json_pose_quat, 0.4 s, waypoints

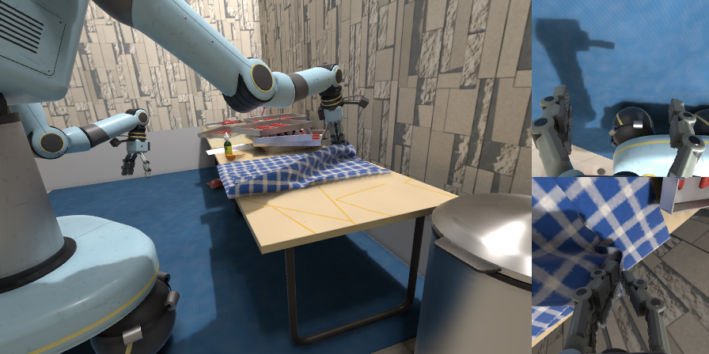R 747 -481 381, 37 -8 -93, 92 20 35, 3. L 465 241 281, -24 0 -97, 0 -100 0, 104. Camera -158 -704 582, 82 47 -32, 48 -88 -7
{"right": {"position": [0.747, -0.481, 0.381], "rotation": [0.171, 0.627, 0.755, 0.088], "gripper": 0.003}, "left": {"position": [0.465, 0.241, 0.281], "rotation": [0.000, 0.993, 0.000, -0.121], "gripper": 0.104}}

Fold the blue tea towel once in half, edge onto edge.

{"right": {"position": [0.747, -0.481, 0.383], "rotation": [0.171, 0.628, 0.754, 0.091], "gripper": 0.001}, "left": {"position": [0.466, 0.241, 0.282], "rotation": [0.001, 0.993, 0.000, -0.121]}}
